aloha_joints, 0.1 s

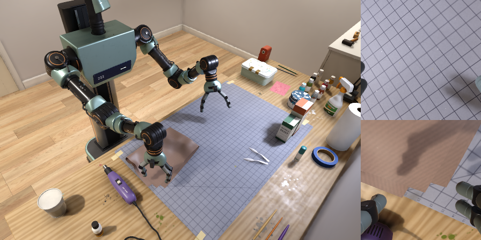R joints 58 -8 55 -9 -109 -30, 678 -182 57, 8 -7 -99, 84 55 3, 80, tips 0 -49 145, 12 48 146, -12 48 146. L joints 35 19 105 27 -112 58, 599 299 110, 43 -11 -90, -62 -76 -20, 126, tips 0 73 145, 12 -72 147, -12 -71 147. Torso joints 551. Camera 1114 -515 916, -49 52 -70, 70 71 4
[0.603, 0.329, 1.830, 0.473, -1.961, 1.011, 1.00, 0.000, 0.073, 0.145, 0.012, -0.072, 0.147, -0.012, -0.071, 0.147, 1.011, -0.138, 0.967, -0.163, -1.898, -0.524, 0.63, 0.000, -0.049, 0.145, 0.012, 0.048, 0.146, -0.012, 0.048, 0.146, 0.551]

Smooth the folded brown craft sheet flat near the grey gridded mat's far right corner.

[0.603, 0.329, 1.830, 0.473, -1.960, 1.011, 1.00, 0.000, 0.072, 0.146, 0.012, -0.071, 0.147, -0.012, -0.072, 0.147, 0.952, -0.168, 1.020, -0.266, -1.817, -0.589, 0.63, 0.000, -0.049, 0.146, 0.012, 0.048, 0.146, -0.012, 0.048, 0.146, 0.551]
